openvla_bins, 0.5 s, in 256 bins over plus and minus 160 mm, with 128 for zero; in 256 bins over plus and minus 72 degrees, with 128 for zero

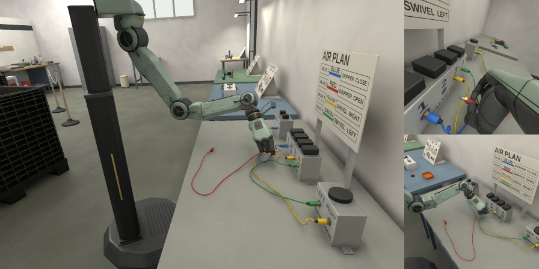R 313 82 1051, 39 86 32, -11 39 -92, 0, tips 22 42 128, 24 68 130, 8 54 76, -14 52 67. Base. Camera 1343, -5 -92 -38

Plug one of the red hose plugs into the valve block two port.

133 131 128 128 129 129 0 128 128 128 128 128 128 128 128 128 128 128 128 128 128 128
